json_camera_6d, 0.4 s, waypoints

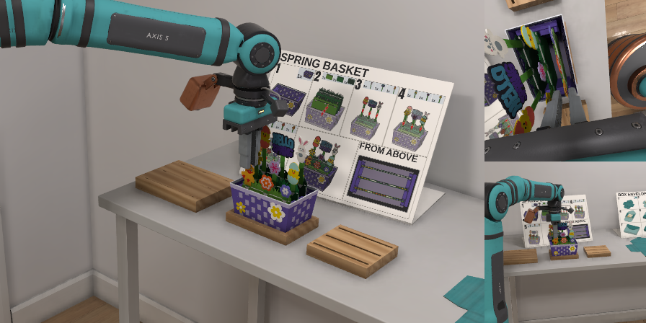R 13 -2 1580, -3 92 39, -64 28 -72, 13. Camera 735, 3 -92 -38
{"arm": {"position": [0.013, -0.002, 1.580], "rotation": [0.768, 0.272, -0.580, -0.640, 0.277, -0.717], "gripper": 0.013}}

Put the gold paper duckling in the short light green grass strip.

{"arm": {"position": [0.011, -0.050, 1.523], "rotation": [0.768, 0.267, -0.582, -0.640, 0.276, -0.718], "gripper": 0.024}}
